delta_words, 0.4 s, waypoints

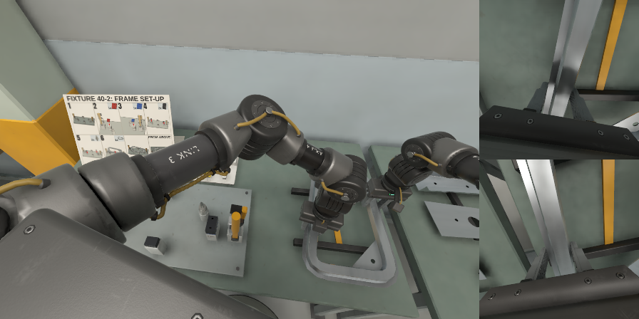R 468 657 347, 1 100 1, -99 1 13, 43. L 235 657 259, 0 100 0, 95 0 -32, 43. Base. Head 22 50. Camera 720, 0 77 64, 100 0 0

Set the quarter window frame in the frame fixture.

R right 1 up 124 near 55 cw 26 tipleft 1 close 10 L left 14 up 124 away 53 cw 26 close 10 B500500500 E499500
